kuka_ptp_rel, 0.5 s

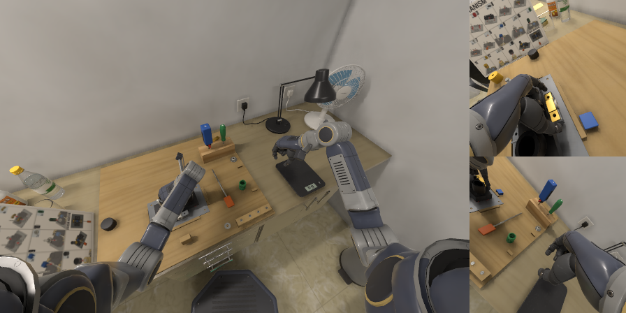R joints 47 42 -51 93 52 -84 -23, 524 -201 234, -1 1 -100, 76 65 0, 19, tips 15 23 125, 15 71 126, 6 43 74, -10 40 66, -21 39 59. L joints 12 24 -35 69 -24 -105 135, 480 267 58, 24 11 -97, 41 -91 0, 55, tips 15 1 124, 15 -94 125, 6 -44 70, -10 -40 61, -21 -39 55. Torso joints 671. Base. Head -2 50. Camera 111 -3 758, 64 -2 -77, -3 -100 0

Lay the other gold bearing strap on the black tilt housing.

R: GRIP(19.0)
L: PTP_REL {A1 0.17, A2 0.23, A3 0.13, A4 2.01, A5 -0.25, A6 -1.84, A7 -1.21}
L: GRIP(55.5)
L: SET_middle({middle_x 0.0, middle_y 0.0, middle_z 2.5})
L: SET_ring({ring_x 0.1, ring_y 0.3, ring_z 2.6})
L: SET_little({little_x -0.4, little_y 0.3, little_z 2.0})
